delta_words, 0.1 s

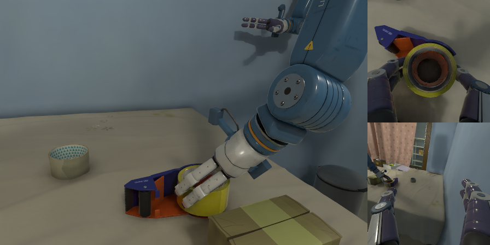R 297 -76 1054, -85 6 -52, -52 -21 83, 126, tips 0 -75 146, 12 74 147, -12 74 147. L 47 245 388, -46 79 41, 67 1 74, 88, tips 0 56 146, 12 -50 147, -12 -50 146. Camera 290, 1 31 95, 100 -4 0

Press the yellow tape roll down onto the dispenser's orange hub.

R right 0 L right 1 down 6 near 1 close 15t500480500i500515499m500516499
